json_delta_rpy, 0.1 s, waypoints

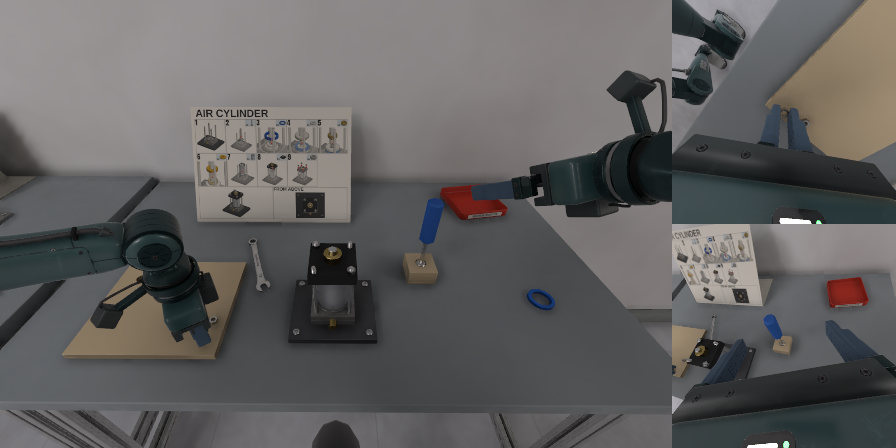R 483 -257 280, 77 28 -57, 34 -94 0, 110. L 391 226 47, 0 0 -100, 86 51 0, 12. Base. Head 0 38. Camera 116 0 495, 79 0 -62, 0 -100 0

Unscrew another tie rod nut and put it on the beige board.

{"right": {"position": {"x": 0.5, "y": 0.3, "z": 0.7}, "rotation": {"roll": 0.2, "pitch": -0.2, "yaw": 0.0}}, "left": {"position": {"x": -1.0, "y": 2.9, "z": -16.0}, "rotation": {"roll": 0.0, "pitch": -0.2, "yaw": -0.5}, "grip": 0.00}, "base": {"forward": -0.6, "left": 0.2, "turn_left": 0.0}, "head": {"pan": 0.1, "tilt": -0.1}}
